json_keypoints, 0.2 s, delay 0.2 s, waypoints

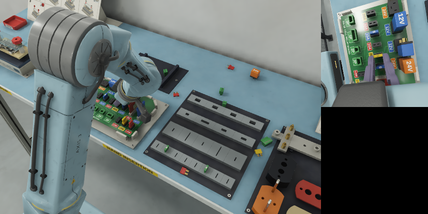R 446 141 50, 1 58 -81, 100 0 1, 18. Camera 12 -327 703, 55 39 -74, 54 -84 -5
{"arm": {"points": [444.7, 71.0, 147.0, 427.0, 141.1, 49.4, 464.7, 140.9, 49.7]}}

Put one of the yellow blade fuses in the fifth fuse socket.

{"arm": {"points": [444.2, 72.9, 137.9, 435.2, 142.4, 39.9, 455.2, 142.3, 40.1]}}
